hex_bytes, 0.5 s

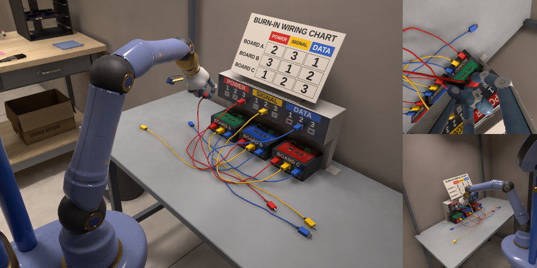R 24 516 1097, 30 84 45, 44 -55 71, 22, tips 0 28 102, 14 4 143, -15 4 143. Base. Camera 1569, 1 53 85, 100 -3 0

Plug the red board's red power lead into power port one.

7509AEA4F7FE67DA34F28800800800800800800800800800800800800
